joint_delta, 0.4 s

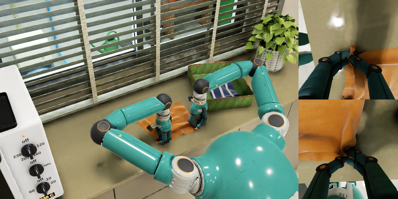R joints 128 62 -80 123 -73 85 -1, 397 -88 19, 0 0 -100, -1 -100 0, 0, tips 0 -8 146, 12 4 147, -12 2 146. L joints 124 67 -76 127 105 -87 -93, 395 115 19, 1 -1 -100, 100 0 1, 0, tips 0 10 145, 12 -5 147, -12 -4 147. Torso joints 361. Base. Camera -440 664 1055, 68 -39 -62, -51 -86 -1

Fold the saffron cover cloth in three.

R499504500505500500501501t500504497i500499498m500501499 L499501500504499501503500t500497497i500500498m500501497 B500500500
